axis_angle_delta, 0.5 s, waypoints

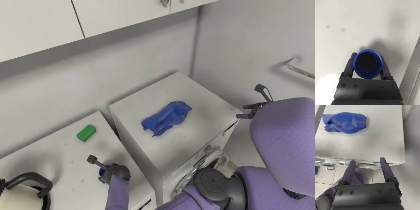R 418 -28 171, 44 63 -64, 82 -57 1, 60. L 133 538 32, 27 59 -76, 91 -42 0, 51. Camera -95 271 707, 69 11 -72, 13 -99 -3

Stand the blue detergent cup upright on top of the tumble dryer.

right position: 0.0 0.0 0.0
left position: 0.0 0.0 0.0; rotation: -0.59 -0.19 -0.79 0.1; gripper: 6.8
